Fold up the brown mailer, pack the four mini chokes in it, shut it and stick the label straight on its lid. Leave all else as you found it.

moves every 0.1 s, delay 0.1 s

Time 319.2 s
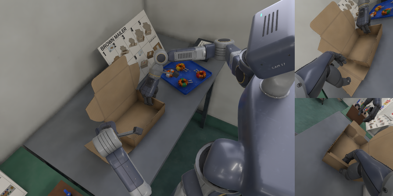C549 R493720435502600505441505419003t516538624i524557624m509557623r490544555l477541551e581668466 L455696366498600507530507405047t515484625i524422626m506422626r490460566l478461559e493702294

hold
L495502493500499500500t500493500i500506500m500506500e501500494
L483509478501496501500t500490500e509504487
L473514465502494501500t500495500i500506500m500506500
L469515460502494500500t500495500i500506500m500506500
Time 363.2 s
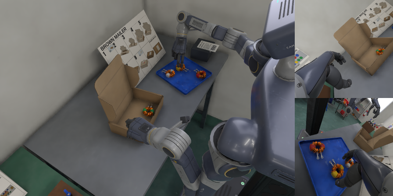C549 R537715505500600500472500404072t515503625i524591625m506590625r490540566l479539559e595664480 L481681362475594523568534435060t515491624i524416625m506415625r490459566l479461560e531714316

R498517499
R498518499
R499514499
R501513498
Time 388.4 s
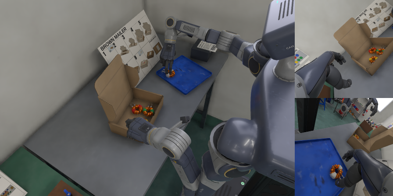C549 R521714492500600500472500404072t515503624i524590625m506590626r490540566l479539560e588666478 L481681362475594523568534435060t515491624i524416625m506415625r490459566l479461560e530714316

hold
R500499498
R499499497
hold
hold
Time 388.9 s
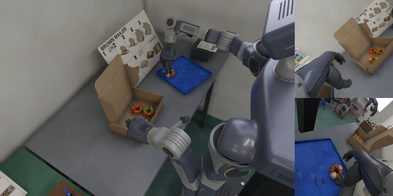C549 R520714491500600500472500404072t515503624i524590625m506590626r490540566l479539560e588666478 L481681362475594523568534435060t515491624i524416625m506415625r490459566l479461560e530714316

hold
R501509499
R501517500
R501518499
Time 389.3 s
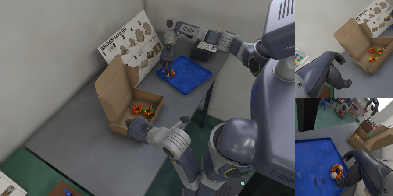C549 R520718491500600500472500404072t515503624i524590625m506590626r490540566l479539560e587668477 L481681362475594523568534435060t515491624i524416625m506415625r490459566l479461560e530714316

R501515499
R501514499
R501512499
R501506499
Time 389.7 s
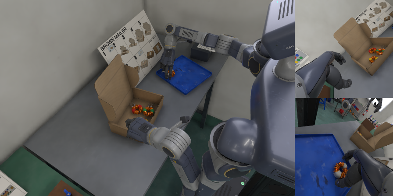C549 R520725491500600500472500404072t515503624i524590625m506590626r490540566l479539560e587670476 L481681362475594523568534435060t515491624i524416625m506415625r490459566l479461560e530714316

R501501499
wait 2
Rt500505500i500495500m500495500
hold
Ri500495500m500495500
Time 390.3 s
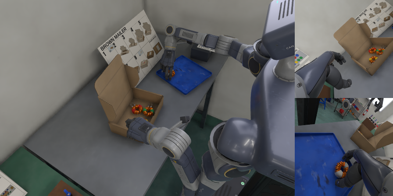C549 R520725491500600500472500404068t515505625i524588625m506588626r490540566l479539560e587670476 L481681362475594523568534435060t515491624i524416625m506415625r490459566l479461560e530714316

Rt500504500i500495500m500495500
Rt500504500i500495500m500495500
Rt500499500i500495500m500495500
Ri500495500m500495500
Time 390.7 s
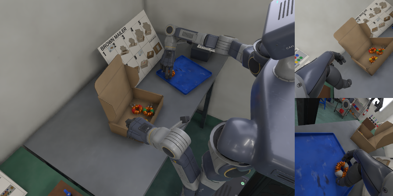C549 R520725492500600500472500404058t515509624i524581625m506582626r490540566l479539560e587670476 L481681362475594523568534435060t515491624i524416625m506415625r490459566l479461560e530714316

Rt500498500i500495500m500495500
Ri500495500m500499500
Ri500495500
Rt500502500i499500500m500499500
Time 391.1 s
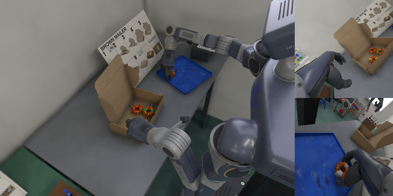C549 R520725491500600500472500404056t515506624i524576625m506578626r490540566l479539560e587670476 L481681362475594523568534435060t515491624i524416625m506415625r490459566l479461560e530714316

Rt500510500i499496500m500494499r500500499l500500499
Rt501519499i499493499m500490498r500500497l500500497
Rt501523498i499489498m500489497l501500497
Rr500500497
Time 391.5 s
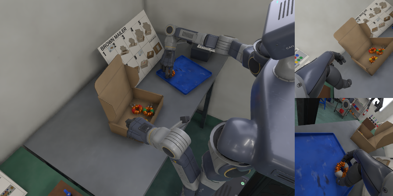C549 R520725492500600500472500404052t515509625i524575625m506576625r490540563l479539557e587670476 L481681362475594523568534435060t515491624i524416625m506415625r490459566l479461560e530714316

Rt501524497i499488498m500488497r500500497l501501497
hold
Rr500500497
Rt502523497r500500497l500500498
R500496499
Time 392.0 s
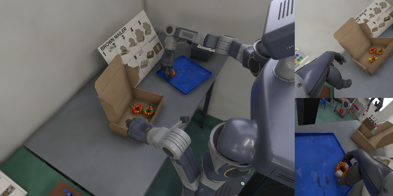C549 R520725491500600500472500404051t515509625i524575625m506576625r490540560l479540554e587670476 L481681362475594523568534435060t515491624i524416625m506415625r490459566l479461560e530714316

R501489499r500501497l500500498
R499476495
R495462490e502486506
R489455483500501500500r499501499l500501499e501485505
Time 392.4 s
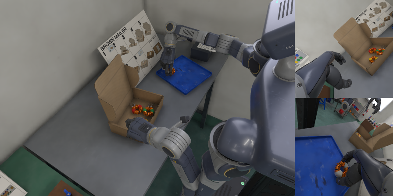C549 R519716490500600500472500404051t515509625i524575625m506576625r491541557l479540552e588667478 L481681362475594523568534435060t515491624i524416625m506415625r490459566l479461560e530714316

R486457475500503500500e500490503
R483468467500506500500e501498501
R480481461500509500500r500502499l500501499e501506498
R479492456499511500500e500511496
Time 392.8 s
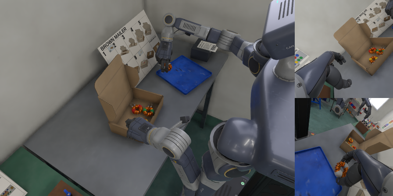C549 R512702476500600500463500407051t515509625i524575625m506576625r490542556l478541551e589666478 L481681362475594523568534435060t515491624i524416625m506415625r490459566l479461560e530714316

R478497454499512500500e499512495
R478499453500512500500e496512494
R478499453500512501500e493511494
R477498454500512501500e489507495
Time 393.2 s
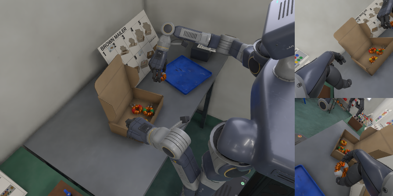C549 R503702455500600500447500415051t515509625i524575625m506576625r490543556l478542551e587671476 L481681362475594523568534435060t515491624i524416625m506415625r490459566l479461560e530714316

R475498456500511500500e484504495
R473498458500508500500e478501494
R471499461500507501500e474499493
R468500464500505501500e469497491
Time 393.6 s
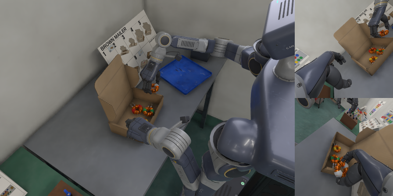C549 R492701436500600500436500423051t515509625i524575625m506576625r490543556l478542551e578672473 L481681362475594523568534435060t515491624i524416625m506415625r490459566l479461560e530714316

R465501466500503501500e466494489
R464502466500503500500e464493486
R464503465500503500500e463493483
R465502465500502501500e464493481
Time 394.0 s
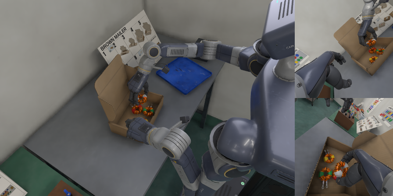C549 R476703420501600500432501426051t515509625i524575625m506576625r490543556l478542551e562669466 L481681362475594523568534435060t515491624i524416625m506415625r490459566l479461560e530714316

R465502465500502501500e466493478
R474501473500502501500e474494481
R489499488
R499499499
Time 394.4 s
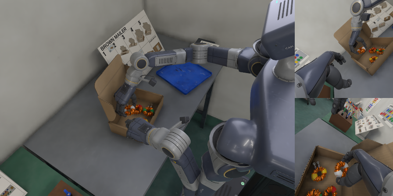C549 R465704408501600500431500428051t515509625i524575625m506576625r490543556l478542551e552666458 L481681362475594523568534435060t515491624i524416625m506415625r490459566l479461560e531714316

hold
hold
hold
hold
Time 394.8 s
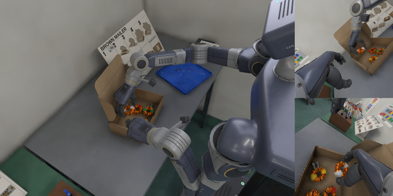C549 R466704409500600500431500428051t515509625i524575625m506576625r490543556l478542551e552666458 L481681362475594523568534435060t515491624i524416625m506415625r490459566l479461560e531714316

hold
hold
R502499501
hold
hold
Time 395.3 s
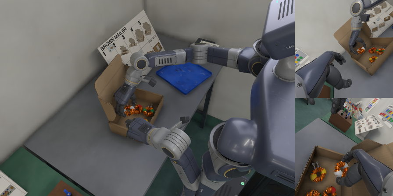C549 R466704409500600500431500428051t515509625i524575625m506576625r490543556l478542551e552666459 L481681362475594523568534435060t515491624i524416625m506415625r490459566l479461560e531714316

hold
R501510501500501500500
R501522503
R501530503
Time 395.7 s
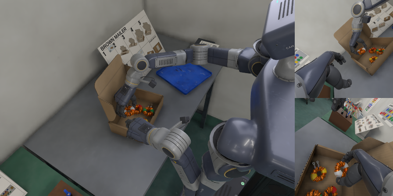C549 R466709410500600500430500429051t515509625i524575625m506576625r490543556l478542551e553669458 L481681362475594523568534435060t515491624i524416625m506415625r490459566l479461560e531714316

R501531501
R501529499
R501524499e502508497
R501518499
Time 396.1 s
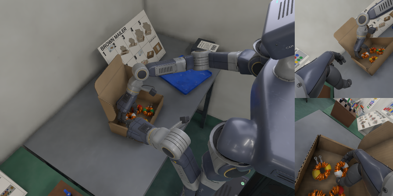C549 R466722410500600500430500429051t515509625i524575625m506576625r490543556l478542551e554675456 L481681362475594523568534435060t515491624i524416625m506415625r490459566l479461560e530714316

R501513501
R501507500
hold
hold
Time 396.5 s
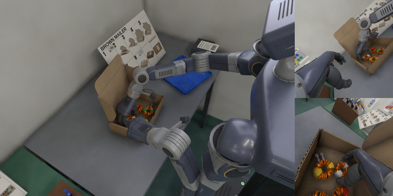C549 R465726410500600500430500429051t515509625i524575625m506575625r490543556l478542551e555676455 L481681362475594523568534435060t515491624i524416625m506415625r490459566l479461560e530714316

Rt501518498i499491498m500492498 L489504505498507499500t500495500i500505500m500504500
Rt500506500i500497500m500497500 L476509511495514499500t500494500m500505500
Rt500499500i500501500m500501500 L472511513494516499500i500505500m500505500
R501498500t500498500i500502500m500502500 L473511513495516499500t500495500i500505500m500505500
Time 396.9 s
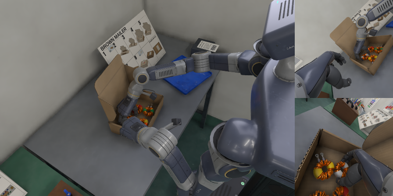C549 R465726410500600500430500429053t515508624i525576626m506576626r490543556l478542551e555676455 L473685365481596521557528423051t515486624i524421625m506420625r490459566l479461560e523712316

R501498500t500497500i500504500m500504500 L473510512495516499500t500496500i500505500m500505500
R501494500t500497500i500504500m500504500 L473510512495517499500i500505500m500505500
R501476500t500493500i500512500m500512500r500498504l500499504 L473510513495517499500t500496500i500505500m500505500
R502456500t500496500i499511500r500499504l500499503 L472511513494516499500i500504500m500505500
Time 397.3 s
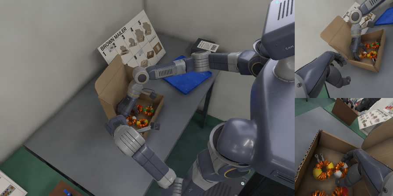C549 R465721410500600500430500429063t515504625i525582626m506582626r490543556l478541551e554675456 L460690370488598517535520409041t515482624i524427625m506426625r490459566l479461560e511707315

R502447500500501500500t500500499i499508500r500498507l501498506e494476509 L473510513494516499500t500496500i500504500m500505500
R503449500500503501500t500503500l500500503e496476510 L473510514495516499500t500497500i500504500m500505500
R508456504499507503500r500500504l500500503e506484513 L472510514495516499500t500496500i500504500m500505500
R513464508498512505500r500500502l500500502e516492516 L472509514495516499500i500504500m500505500
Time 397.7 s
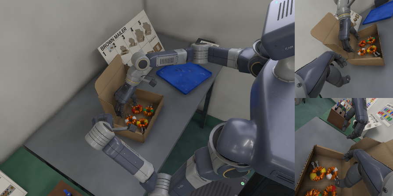C549 R467700411497600499426498433071t515504624i524590626m506590626r490541563l478540557e554666461 L447695376495599510511511401031t515478624i524432625m506432625r490459566l479461560e498698317

R515472511498515506500r500500502 L472509514495516499500t500496500i500504500m500505500
R515478511499516506500 L472510514495516499500t500496500i500504500m500505500
R515480510499516507500r500500502l500500501 L472511513494516499500i500504500m500505500
R515480509498516507500 L475510512495515499500t499496500i500504500m500505500
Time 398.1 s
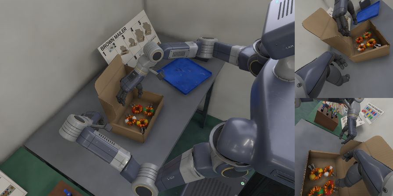C549 R472689416487599499413488452070t515504625i524590626m506590626r490541565l478540558e564665468 L434700381499600503486502401021t516474624i524437625m506438625r490459566l479461560e486684322

R516480509498516506500 L486506507497509500500t499496500i500504500m500505500
R516480509498516506500l501499501 L496501502t500496500i500504500m500505500
R516479509498516507500e514498507 L501500499t500496500i500505500m500505500
R516479509499516507500 Lt500496500i500505500m500505500
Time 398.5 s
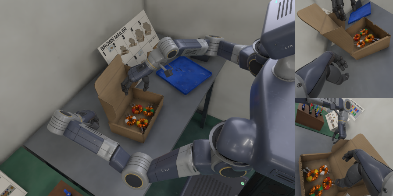C549 R478680420477597499406477476070t515504625i524590626m506590626r490541566l479539560e571666473 L430701383500600500478500402011t515469624i524442625m506444626r490459566l479461560e483678325

R515480509499516506500 Lt500496500i500505500m500505500
R514481510498516506500 Lt500496500i500505500
R512480510499516506500 Lt500496500i500505500
R510478510499516507500 Lt500496500
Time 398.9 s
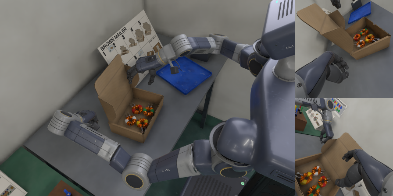C549 R483671425468594504405467500070t515504625i524590626m506590626r490541566l479539560e574666474 L430702383500600500478500402001t515464624i524447626m506449626r490459566l479461560e483678325

R505475510499516507500e493489501 Lt500495500m500501500
R498473511500515507500 Lt500495500
R485469511502513506500 Lt500495500
R472466510502511505500 Lt500498499i499502499m500501499
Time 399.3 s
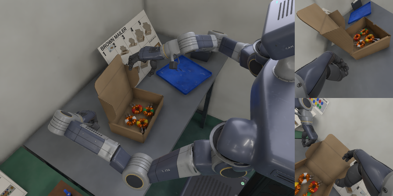C549 R481659431459591512412458521070t515504625i524590626m506590626r490541566l479539560e569660473 L430701383500600500478500402000t515460625i524449626m506449626r490459566l479461560e483679325

R464466508503508505500 Lt501491497i498505498m500505497r500500498l500500498
R462470506503505504500e473476489 Lt502484494i498508497m499508496r500500497l500500497
R462480506503503503500e478482489 Lt502479491i497510496m499510495
R465493508503502503500e482491489 Lm499509495r499500497l501500497
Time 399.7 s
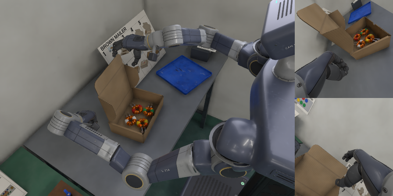C549 R464646434456588519417452528070t515504625i524590626m506590626r490541566l479539560e557649468 L430702383500600500478500402000t515457624i524450625m506451625r491459563l479461557e483678325

R472511510502501502500e491504493 Lr499500497
R481523510e499514497 Ll501499498
R492528506e503517499 Lr500500497l500500498
R499525501e504516500 Ll500500498
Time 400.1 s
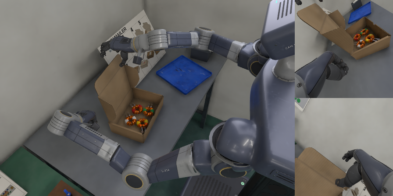C549 R454654437455587521418451528070t515504625i524590626m506590626r490541566l479539560e555653466 L429702383500600500478500402000t515456623i523450625m506452624r490459560l479460555e483679325

R502514499 Lr500499497l500500498
Lr500499497l500499498
hold
Lr500499498l500499499
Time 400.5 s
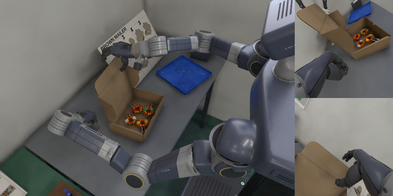C549 R454658437455587521418450528070t515504625i524590626m506590626r490541566l479539560e556656466 L430702383500600500478500402000t515456623i523450625m506452624r490459557l478459552e483679325

Lr500499499l500499499
Lr500499499l500499499
Lr500499499
hold
L502498500
L502498501
L502499501
hold
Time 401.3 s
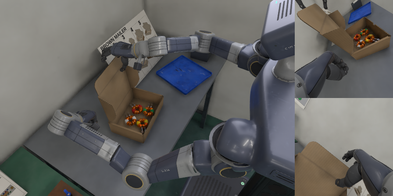C549 R454658437455587521418450528070t515504625i524590626m506590626r490541566l479539560e556656466 L430701383500600500478500402000t515456623i523450625m506452624r490457556l478458551e483679325

hold
Rt500504500i500497500m500496500
R501499500m500495500
Rt500504500i500496500
Rt500504500i500496500m500495500
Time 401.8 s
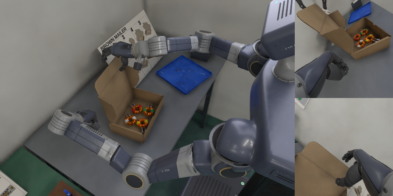C549 R454658437455587521418450528063t515508625i524586626m506585626r490541566l479539560e556656466 L430701383500600500478500402000t515456623i523450625m506452624r490457556l478458551e483679325

Rt500504500i500496500m500495500
Rt500504500i500496500m500495500
Rt500504500i500496500m500494500
Rt500504500i500495500m500494500
Rt500504500i500495500m500494500
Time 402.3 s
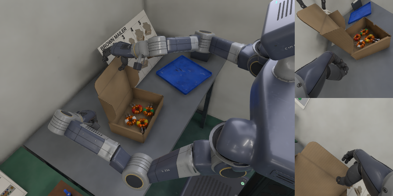C549 R454658437455587521418450528052t515513625i524581626m506578626r490541566l479539560e556655466 L430701383500600500478500402000t515456623i523450625m506452624r490457556l478458551e483679325

Rt500504500i500495500m500494500
Rt500504500i500494500m500494500
Rt500504500i500494500m500494500
Rt500504500i500494500m500494500
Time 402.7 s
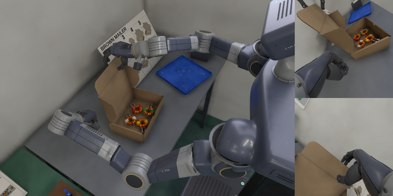C549 R454658437455587521418450528040t515517625i524574626m506571626r490541566l479539560e556655466 L430701383500600500478500402000t515456623i523450625m506452624r490457556l478458551e483679325

Rt500505500i500494500m500494500
Rt500505500i500494500m500494500
Rt500505500i500494500m500494500
Rt500505500i500494500m500494500
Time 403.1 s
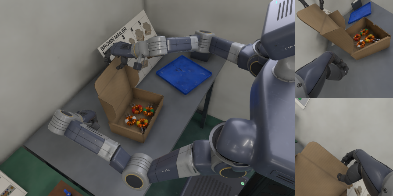C549 R454658437455587521418450528027t515523625i524567626m506563626r490541566l479539560e556655466 L430701383500600500478500402000t515456623i523450625m506452624r490457556l478458551e483679325

Rt499505500i500494500m500494500
Rt499505500i500494500m500494500
Rt500506500i500494500m500494500
Rt500506500i500493500m500494500
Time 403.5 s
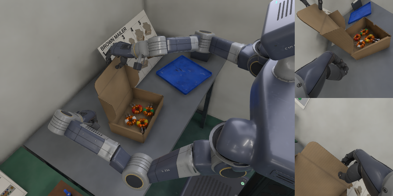C549 R454658437455587521418450528015t515528625i524560626m506556626r490541566l479539560e556655466 L430701383500600500478500402000t515456623i523450625m506452624r490457556l478458551e483679325

Rt500506499i500493499m500495499
Rt500506499i500493499
Rt500502499i500498499
Rt501510497i499495498m500496498r500500498l500500499
